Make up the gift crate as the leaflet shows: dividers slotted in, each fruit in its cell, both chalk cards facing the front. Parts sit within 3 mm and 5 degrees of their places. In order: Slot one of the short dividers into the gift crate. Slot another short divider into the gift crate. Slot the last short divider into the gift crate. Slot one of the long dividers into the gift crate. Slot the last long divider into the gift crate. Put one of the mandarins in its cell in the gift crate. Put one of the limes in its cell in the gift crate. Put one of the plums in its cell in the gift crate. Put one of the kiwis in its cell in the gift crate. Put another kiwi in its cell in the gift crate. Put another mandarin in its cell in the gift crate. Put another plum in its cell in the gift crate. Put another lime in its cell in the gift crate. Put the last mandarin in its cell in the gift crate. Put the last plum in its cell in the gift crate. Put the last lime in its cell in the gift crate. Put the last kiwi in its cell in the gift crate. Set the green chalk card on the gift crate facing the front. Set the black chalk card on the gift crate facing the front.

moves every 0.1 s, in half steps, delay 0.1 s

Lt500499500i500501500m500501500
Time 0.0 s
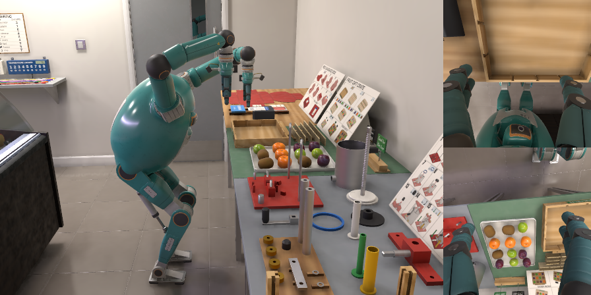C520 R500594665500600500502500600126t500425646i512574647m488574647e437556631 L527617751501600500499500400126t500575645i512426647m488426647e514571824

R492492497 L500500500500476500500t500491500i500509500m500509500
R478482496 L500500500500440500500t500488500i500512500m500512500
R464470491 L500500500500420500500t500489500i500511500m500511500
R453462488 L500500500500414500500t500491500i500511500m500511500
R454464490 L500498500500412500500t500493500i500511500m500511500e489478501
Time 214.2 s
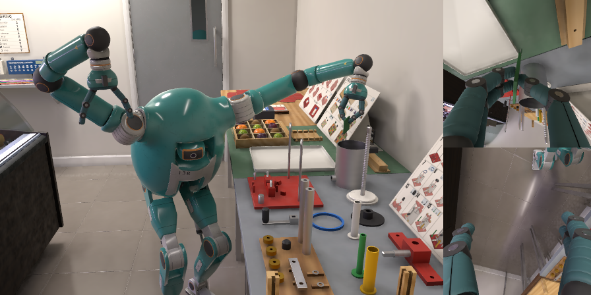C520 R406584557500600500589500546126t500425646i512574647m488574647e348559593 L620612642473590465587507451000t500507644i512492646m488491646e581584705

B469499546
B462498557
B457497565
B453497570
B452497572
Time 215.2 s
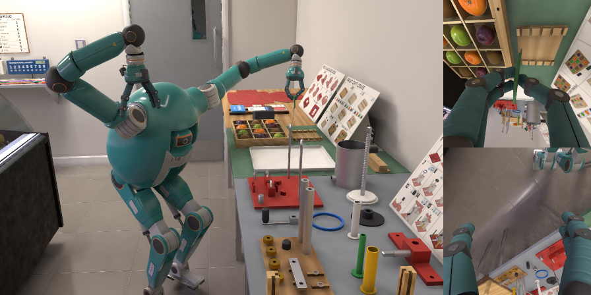C520 R427583582500600500559500581126t500425646i512574647m488574647e361558589 L582612754492590456600506495000t500507644i512492646m488491646e522584791

B483500527
B492500513
hold
hold
hold
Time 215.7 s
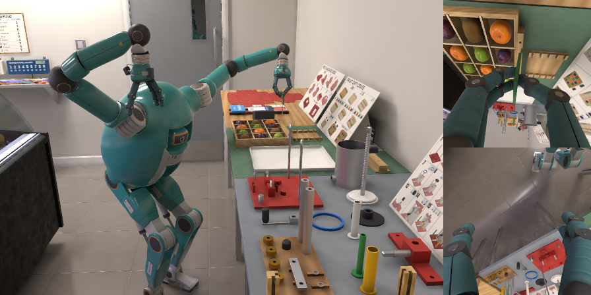C520 R431583586500600500554500584126t500425646i512574647m488574647e363559588 L573612768495590456600507502000t500507644i512492646m488491646e506584803

hold
L496502500501496502500
L493506499500494504500
L494512501500494504500
L496516500499494503500
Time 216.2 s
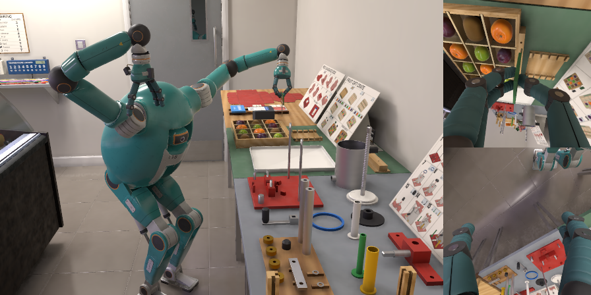C520 R430583586500600500554500584126t500425646i512574647m488574647e363559588 L572614768494590456599509505000t500507644i512492646m488491646e505584804

L498510501
hold
L500500500
Lt500472482
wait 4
L502500499
hold
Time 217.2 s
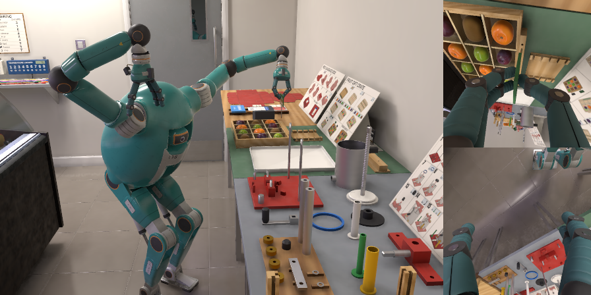C520 R430583586500600500554500584126t500425646i512574647m488574647e363559588 L571615768495590456599509507000t500507644i512492646m488491646e504585805

hold
hold
L499514498500502500500
L498526496
L499522498
L500512500
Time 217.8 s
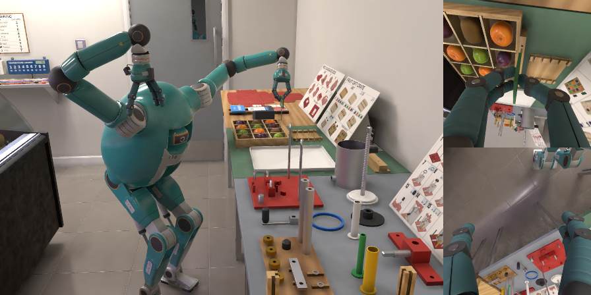C520 R430583586500600500554500584126t500425646i512574647m488574647e363559588 L571619768494590456599509506000t500507644i512492646m488491646e503585805

L500508500
L500510500501500502500
L500512500
L502516499
L503520501499500503500
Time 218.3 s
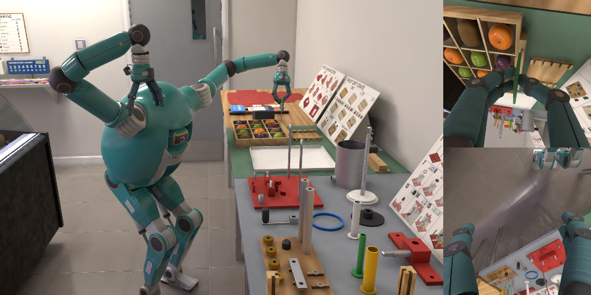C520 R430583586500600500554500584126t500425646i512574647m488574647e363559588 L571621768494590456599510506000t500507644i512492646m488491646e503585805

L504524500500500504500
L504524500500500504500
L503520501
L501516502501500502500
L500510500
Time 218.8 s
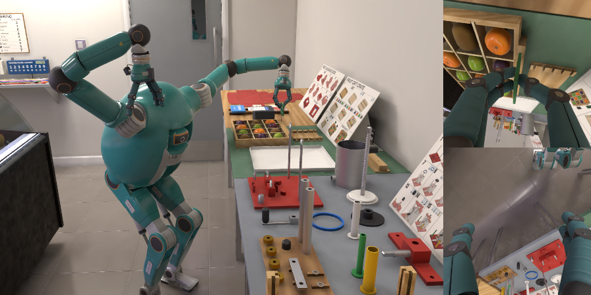C520 R430583586500600500554500584126t500425646i512574647m488574647e363559588 L572627768491589456599513506000t500507644i512492646m488491646e505585804

hold
L500502500
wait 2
Lt500485492i500514493m500513494
Lt500499500i500501500m500501500
Lt500502500i500499500m500499500
Lt500502500i500497500m500497500
Lt500503500i500497500m500496500
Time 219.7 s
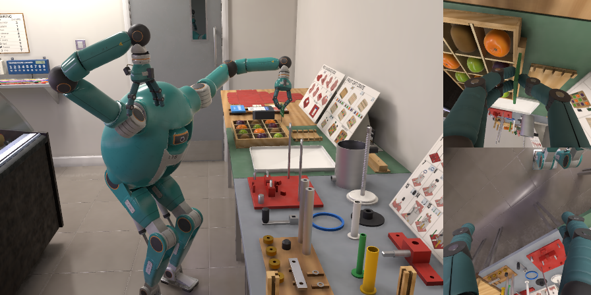C520 R430583586500600500554500584126t500425646i512574647m488574647e363559588 L572628768490590456599513506002t500510645i512491647m488490646e505585804

L500502500498500501500t500505500i500494500m500494500
Lt500506500i500494500
Li500496500m500498500
hold
Lt500501501m500500501
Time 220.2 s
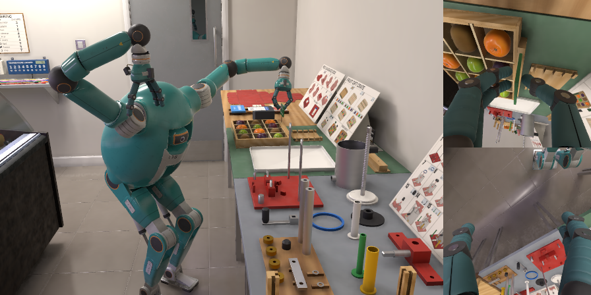C520 R430583586500600500554500584126t500425646i512574647m488574647e363559588 L572629768490589456599514506014t500516645i512485646m488484646e505585804

L500492500t500501501
L500480500
L502464499
L502448499
L497446495502506499500
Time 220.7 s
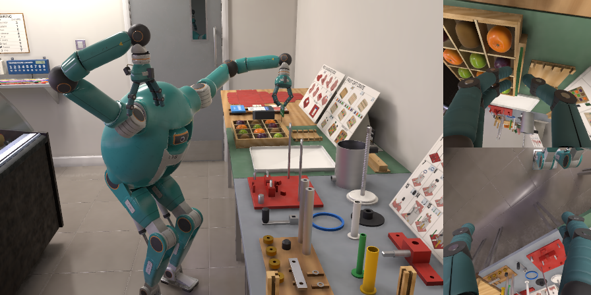C520 R430583586500600500554500584126t500425646i512574647m488574647e363559588 L572623768490589456599514506016t500517646i512485646m488484647e505584804

L494456488506516499500
L491472482510526497500
L488488477510532497500
L486496473510536497500
L486498473511536495500
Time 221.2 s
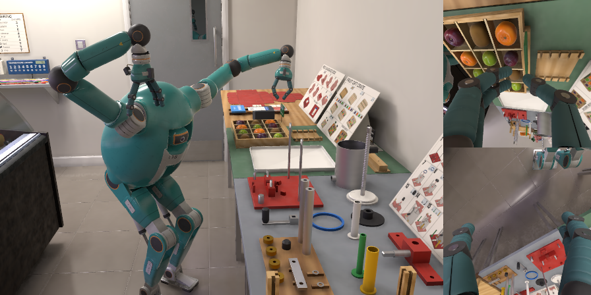C520 R430583586500600500554500584126t500425646i512574647m488574647e363559588 L570614763484592465598512486016t500517646i512485646m488484647e510583801

L486498473510536493500
L485498476510536493500
L484500474510536493500
L484500474510536493500
L484498474507536492500
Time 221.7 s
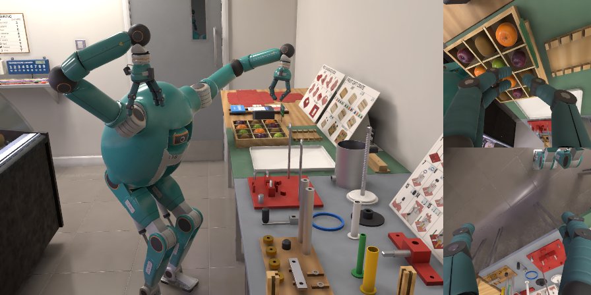C520 R430583586500600500554500584126t500425646i512574647m488574647e363559588 L566614757481596481588508454016t500517646i512485646m488484647e513583798

L484498474507536492500
L484498474506536490500
L485498476506536490500
L485498476504536491500
L484498474503536489500
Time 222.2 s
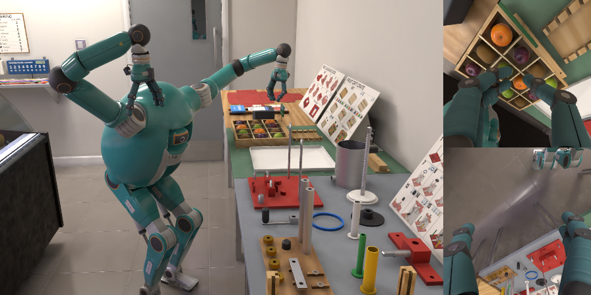C520 R430583586500600500554500584126t500425646i512574647m488574647e363559588 L562614750485599493568505427016t500517646i512485646m488484647e515583797

L483498475503536489500
L483500475503536489500
L485500476501536488500
L486498478501534488500
L485498480500528491500e503506501
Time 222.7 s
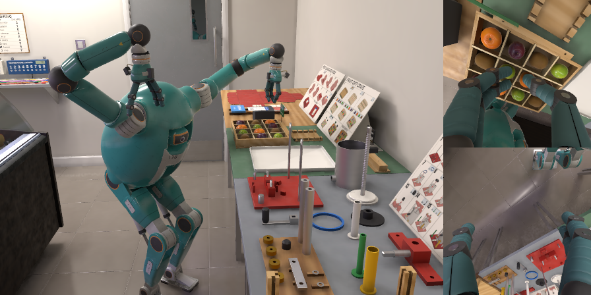C520 R430583586500600500554500584126t500425646i512574647m488574647e363559588 L557613744495600499540501408016t500517646i512485646m488484647e515582797

L490500485501522493500
L495500491500514496500
hold
hold
B501500499
B506500492
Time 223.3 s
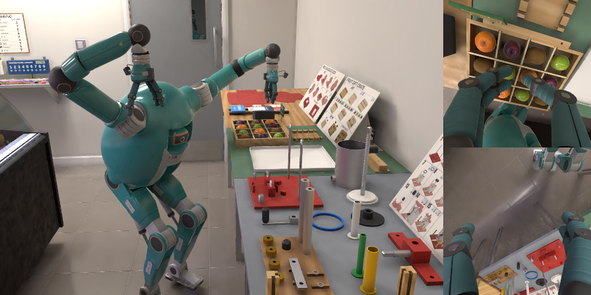C520 R430583586500600500554500584126t500425646i512574647m488574647e363559588 L556613741500600500526500404016t500517646i512485646m488484647e516583797

B515500479
L503502496 B525499464
B535498451
B542498441
B547497434
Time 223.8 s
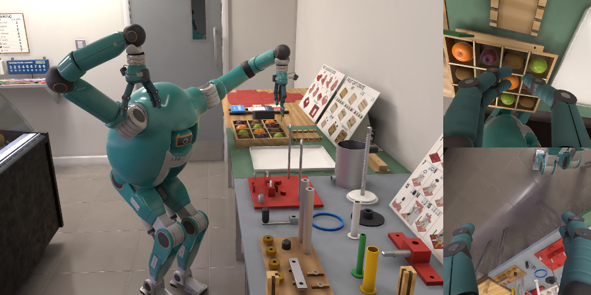C520 R427583580500600499562500579126t500425646i512574647m488574647e360559588 L567613721500600500517500401016t500517646i512485646m488484647e533583780

B549496430
B550496429
B547497433
B543498438
B536498448
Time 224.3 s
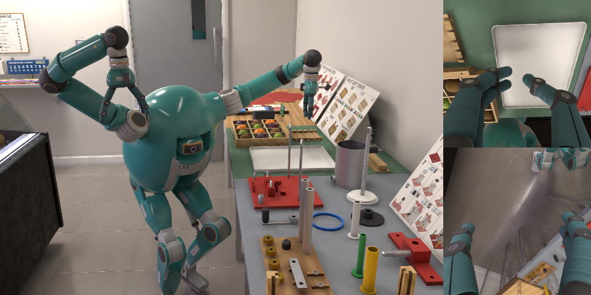C520 R416583563500600500580500560126t500425646i512574647m488574647e354559589 L588613663500600500490500400016t500517646i512485646m488484647e571583729

B529498459
B519499473
B508500488
hold
hold
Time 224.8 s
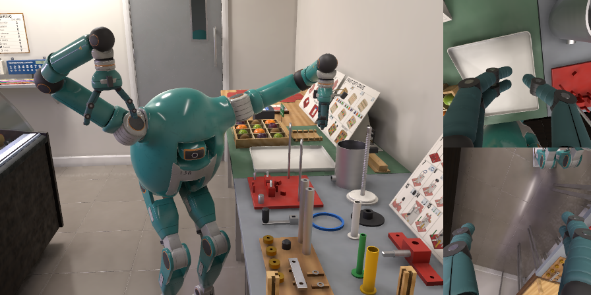C520 R409584556500600500588500548126t500425646i512574647m488574647e351559590 L593613631500600501477501403016t500517646i512485646m488484647e585583700

hold
hold
hold
hold
L513500507501510502500
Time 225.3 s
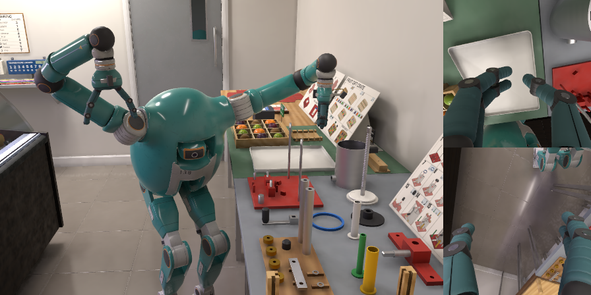C520 R409583557500600500588500548126t500425646i512574647m488574647e351559591 L593613632500600500477500403016t500517646i512485646m488484647e584583701

L527502513501524502500
L540502517502536504500
L549502522503542505500
L555502523503546505500
L557502527502550504500
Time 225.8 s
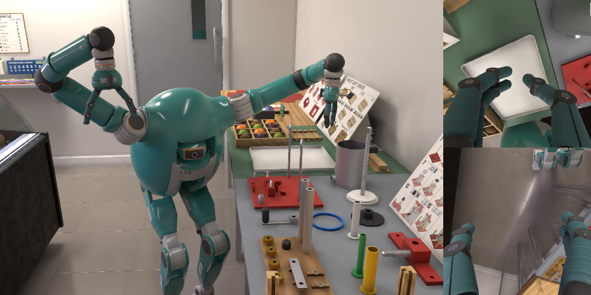C520 R409583557500600500588500548126t500425646i512574647m488574647e351559591 L601614636497600502454500411016t500517646i512485646m488484647e584583701

L557502527502550504500
L556502525504548503500
L551502521505546502500
L546502519505542502500
L538502517504534503500
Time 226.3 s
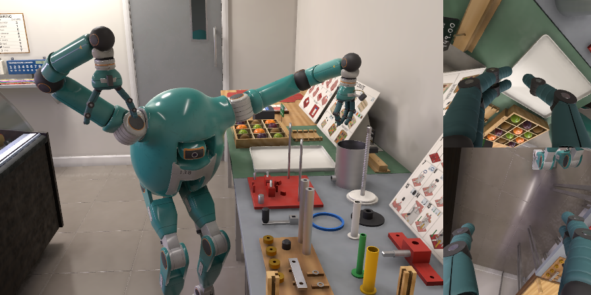C520 R409583557500600500588500548126t500425646i512574647m488574647e351559591 L617614643495600508417500444016t500517646i512485646m488484647e585583698

L526502511503520501500e500494491
L516502505502512499500e497490495
L513502504503510501500e499494494
L512502505503510501500e501496493
L512502505503510501500e499496494
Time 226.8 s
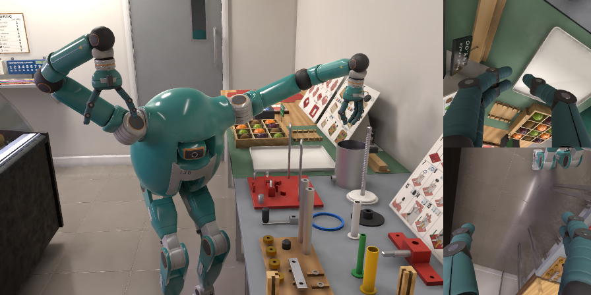C520 R409583557500600500588500548126t500425646i512574647m488574647e351559590 L623614646495599511409500458016t500517646i512485646m488484647e585582697

L514502506503510501500e499498494
L514502506503510501500e500496491
L514500506502508499500e499496494
L513500507502508499500e501494493
L514502511503510501500e495482494
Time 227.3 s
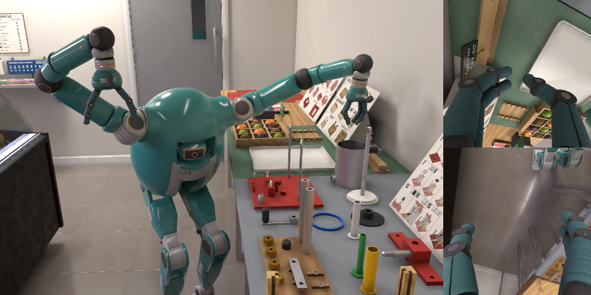C520 R409583557500600500588500548126t500425646i512574647m488574647e351559591 L627615647496599513406501466016t500517646i512485646m488484647e585581695

L522502511505512502500e485458483
L525502505507512501500e480446470
L526502502509514500500
L527504504510514502500
L527504509508514503500
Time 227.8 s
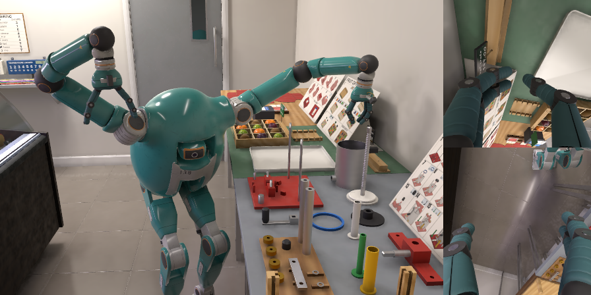C520 R409583557500600500588500548126t500425646i512574647m488574647e351559591 L632615649497598519403501478016t500517646i512485646m488484647e582572689

L530502509509514500500
L540504508513516500500
L548506507519516502500
L550506506522516500500
L548506507520516499500
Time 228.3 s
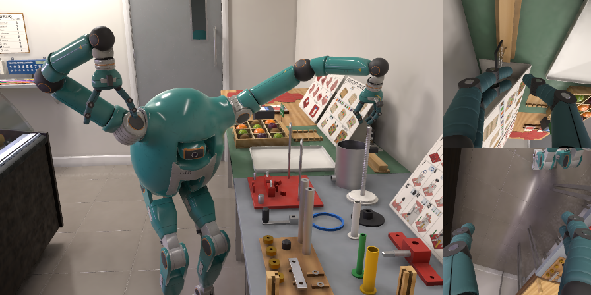C520 R409583557500600500588500548126t500425646i512574647m488574647e351559591 L643616651499594533400501494016t500517646i512485646m488484647e581570668

L539504507517514498500
L524504503511510499500
hold
hold
hold
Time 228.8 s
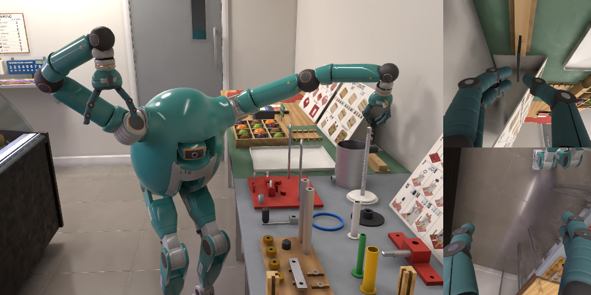C520 R409583557500600500588500548126t500425646i512574647m488574647e351559591 L650617651503590543400501503016t500517646i512485646m488484647e582576658

L501500502
hold
L499506498
L496522493502498499500
L495534491
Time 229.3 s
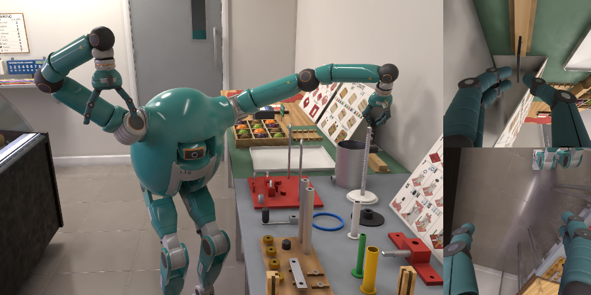C520 R409583557500600500588500548126t500425646i512574647m488574647e351559591 L650618651503590543400502502016t500517646i512485646m488484647e582576659

L496538493499498498500
L499538498
L500534500
L500524500
hold
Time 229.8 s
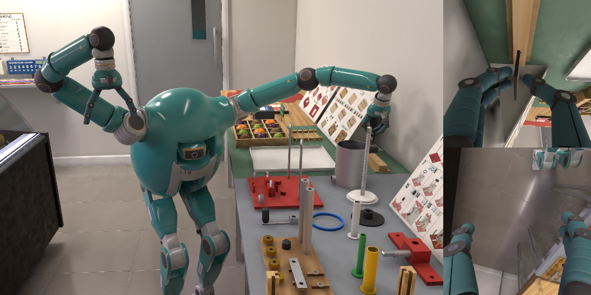C520 R409583557500600500588500548126t500425646i512574647m488574647e351559591 L650628650503590543400503501016t500517646i512485646m488484647e583576662

L500502500
hold
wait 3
L499500503
hold
hold
